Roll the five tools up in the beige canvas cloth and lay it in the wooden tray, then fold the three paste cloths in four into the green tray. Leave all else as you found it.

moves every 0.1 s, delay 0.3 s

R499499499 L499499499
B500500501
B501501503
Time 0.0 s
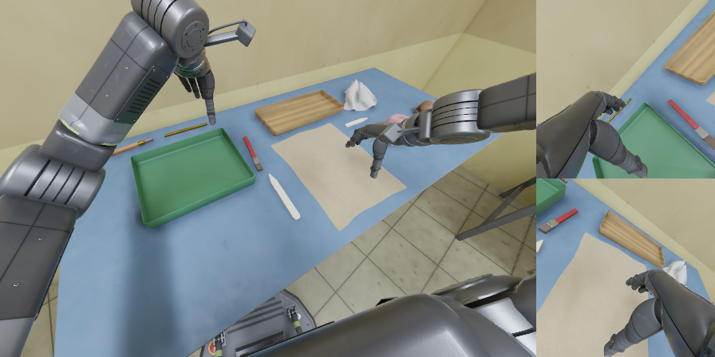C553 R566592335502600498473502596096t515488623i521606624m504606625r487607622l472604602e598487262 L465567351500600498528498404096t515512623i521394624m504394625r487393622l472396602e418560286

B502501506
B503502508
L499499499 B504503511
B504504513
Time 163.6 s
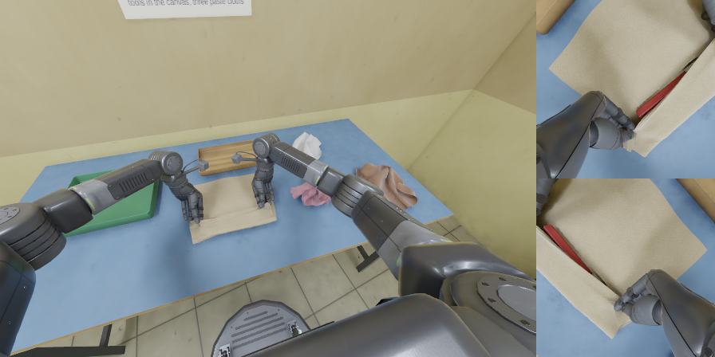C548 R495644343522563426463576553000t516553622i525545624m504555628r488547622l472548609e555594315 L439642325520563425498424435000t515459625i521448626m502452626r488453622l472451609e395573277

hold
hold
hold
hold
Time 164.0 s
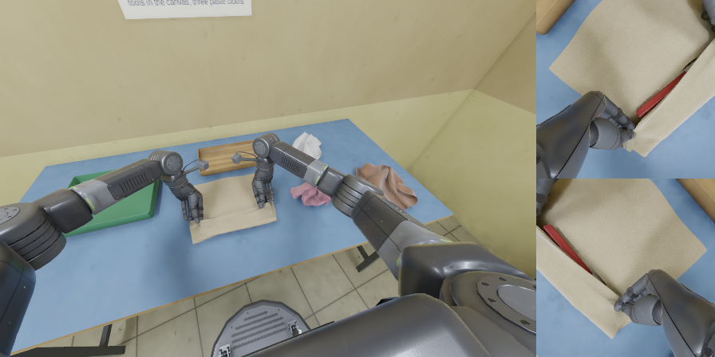C548 R495644343522563426463576553000t516553622i525545624m504555628r488547622l472548609e555594315 L439642325520563425498424435000t515459625i521448626m502452626r488453622l472451609e395573277

hold
hold
hold
hold
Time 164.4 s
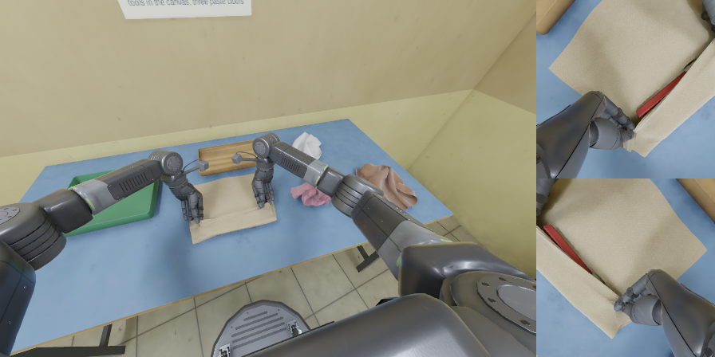C548 R495644343522563426463576553000t516553622i525545624m504555628r488547622l472548609e555594315 L439642325520563425498424435000t515459625i521448626m502452626r488453622l472451609e395573277

hold
R500499501 L500499501
R500499503 L499499503
R499499505501500500500 L498499506501500500500
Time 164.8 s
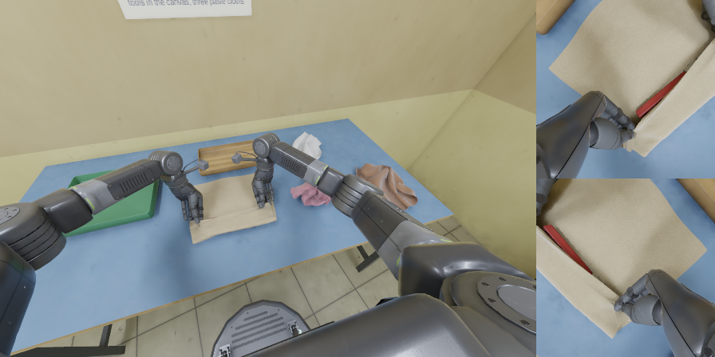C548 R495644343522563426463576553000t516553622i525545624m504555628r488547622l472548609e555594315 L439642325520563425498424435000t515459625i521448626m502452626r488453622l472451609e395573277

R499499505502500500500 L498500508
R499499506 L497500509502500500500
R499500507502500500500 L497500509
R499500507 L497499508502500501500
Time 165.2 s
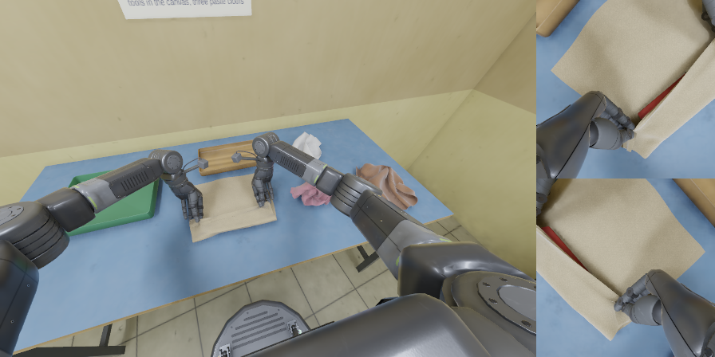C548 R494644344522563426463576554000t516553622i525545624m504555628r488547622l472548609e554593315 L439642327520563425498424435000t515459625i521448626m502452626r488453622l472451609e396573278

R499500505 L498499506
R500500503501500500500 L498499504
R500500502 L498499503
hold
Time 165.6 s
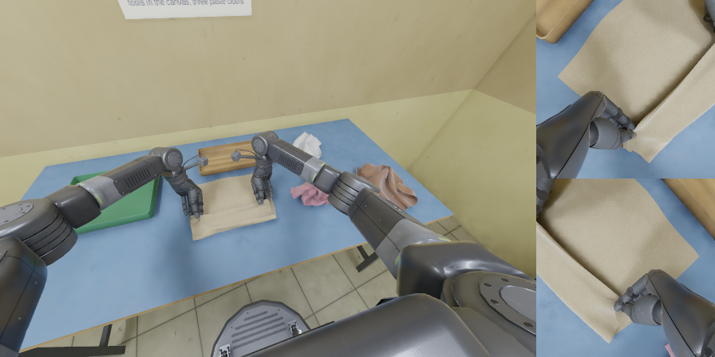C548 R494644347522565427463575555000t516553622i525545624m504555628r488547622l472548609e552592316 L438643331520565427498425433000t515459625i521448626m502452626r488453622l472451609e399573280

hold
hold
hold
R501498499501500501500t502513493i495493496m500490494r500502500l500502500 L499498500501500500500t503476489i498516493m502505496r500498500l500498500
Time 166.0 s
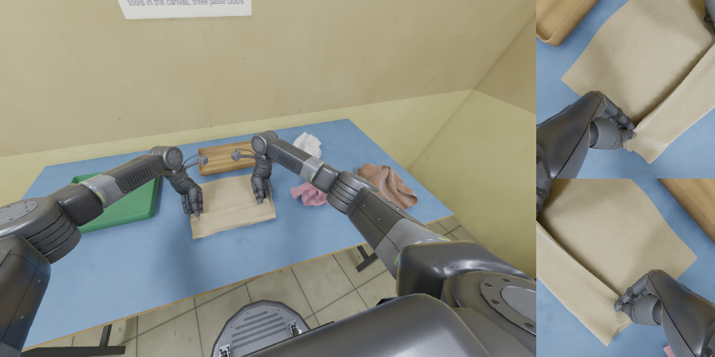C548 R493645348522565428463574555000t516553622i525545624m504555628r488547622l472548609e552592316 L437643332520565427498426433000t515459625i521448626m502452626r488453622l472451609e400573280

R500497500t500498499i496502500m500498496r499508500l499509501 L499497500502500500500t502490495i499505497m501496498r500492500l499493501
R500496500502500500500t500481503i497514502m500509499r499519502l499515501 L499497500502500501500t501507499i501492499m500488500r499481502l498482501
R500496500502500500500t501479503i499517502m501511499r500513500l500516500 L500497499502500501500t501513500i504491499m501485500r500486500l500483500
Rt502471505i500516502m501509499 L500497499t500516500i502488499m501485500r500492499l501486500
R500497499501500501500t504477504i501514502r501504499l501506499 L501496500502500500500t500511501i501492500m501492500r500496499l502495499
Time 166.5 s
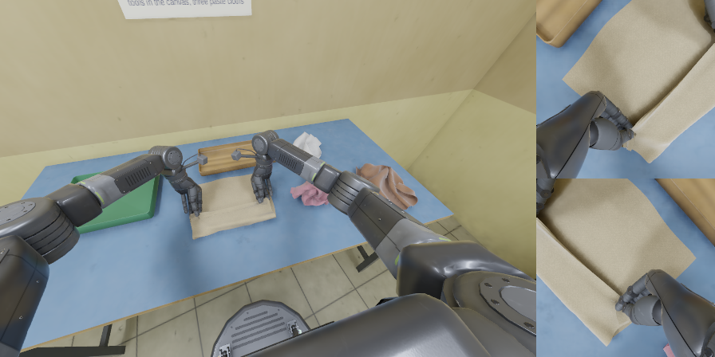C548 R493644348522566428462573556000t513553620i522547624m503558627r487555622l471556610e552592316 L437642332520566428499427432000t515458624i519445626m503447625r487446622l471444610e399573280

R499498499t500492501i499505500m500501499 Lt500504500m500498500
Rm500499500 Lr500497500
Rt500502500m500499500 Lt500499500i500501500
Lt500499500
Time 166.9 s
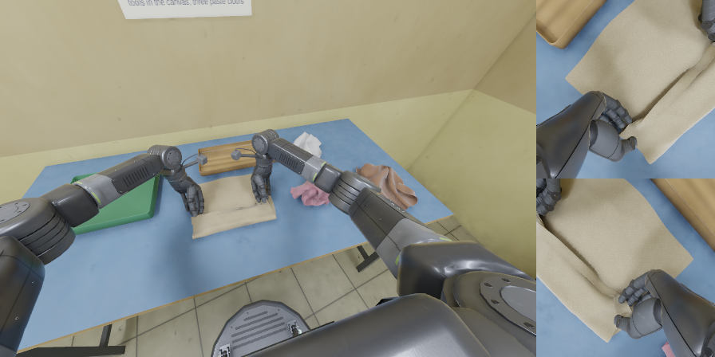C548 R493643349522568430462572558023t515526625i522563626m504566626r488563622l472567609e553592316 L437642333519568429499428431024t515473624i521434625m504434625r487436622l473432610e398572279

hold
hold
hold
hold
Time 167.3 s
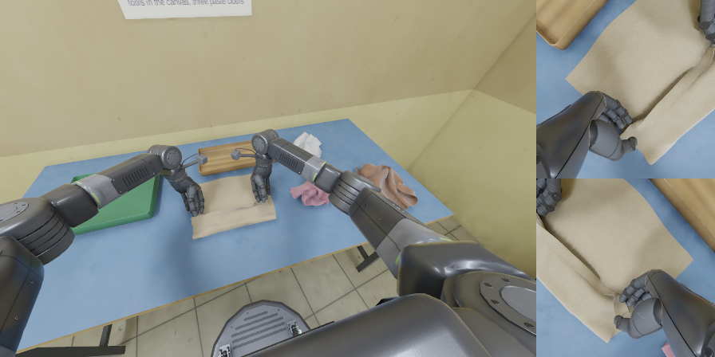C548 R493643349522568430462572558022t515528625i521565626m504566625r488565622l472568609e553592316 L437642333519568429499428430022t515472624i521435625m504435625r487434621l473432609e398572279

R499498505502500500500 L499498504502500501500
R497497511504500501500 L498497509505500501500
R495495515507501502500 L497494511508499502500
R496493515508501503500 L498492509509498502500
R498489509509502503500 L499489504510497502500
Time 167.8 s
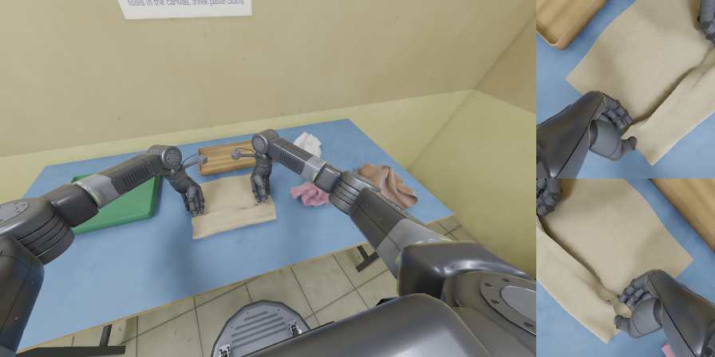C548 R493643350522569431462571559022t515528625i521565626m504566625r488565622l472568609e552591316 L437642334519569430500429429022t515472624i521435625m504435625r487434621l473432609e398572280

R500486501510503504500 L500487499511497502500
R501485496511504504500 L501485496511496502500e481489487
R501485496510505505500 L501485496511496502500e482488487
R501486497510505505500 L501486496510496501500
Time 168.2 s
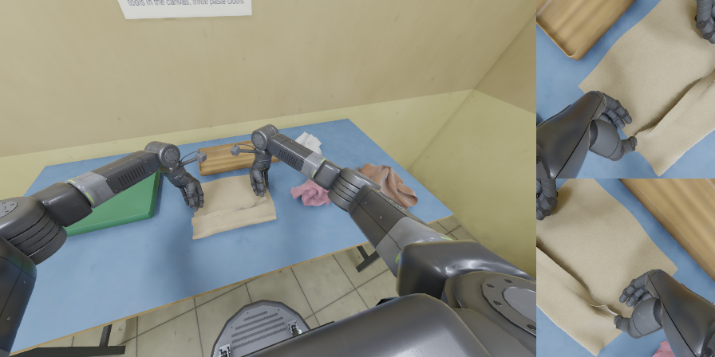C548 R491640355518576438460563567022t515528625i521565626m504566625r488565622l472568609e555591316 L436639337519578440503439421022t515472624i521435625m504435625r487434621l473432609e394569276

R501487496510504505500 L501487496510496501500
R501487493510504505500 L503489494510496501500
R501489490509504505500 L504491492511496500500
R502492487509504506500 L506493489511497499500
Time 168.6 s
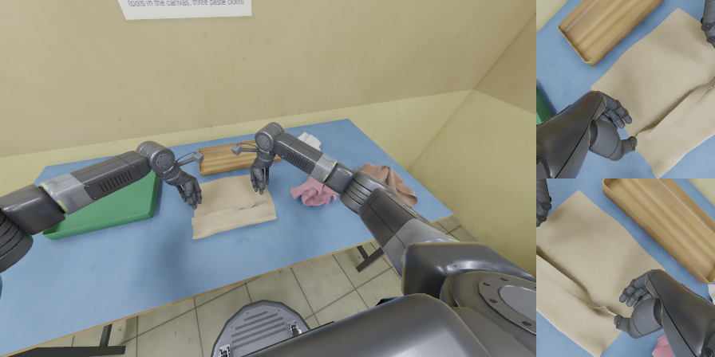C548 R491635355509586449461550578022t515528625i521565626m504566625r488565622l472568609e563592315 L436635337520586453509451413022t515472624i521435625m504435625r487434621l473432609e387566271

R502494486509503506500 L506494487511497499500
R502496485509503507500e521506490 L507495486511497499500
R501496485508503507500 L507495486511496499500
R501496484508503507500 L508495487511496499500
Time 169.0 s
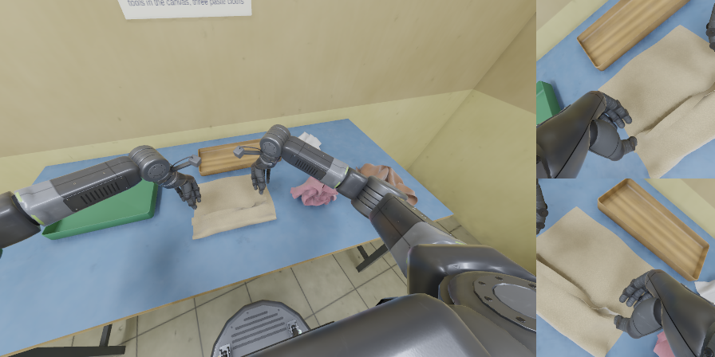C548 R491632352500592461462536585022t515528625i521565626m504566625r488565622l472568609e571595311 L438632334522592468513464407022t515472624i521435625m504435625r487434621l473432609e381565265

R500495485508503507500 L508494487510497499500
R500496487508503506500 L507495489509498498500
R500496489507503505500 L506496490508498498500
R500497491505502504500 L504498492506498499500
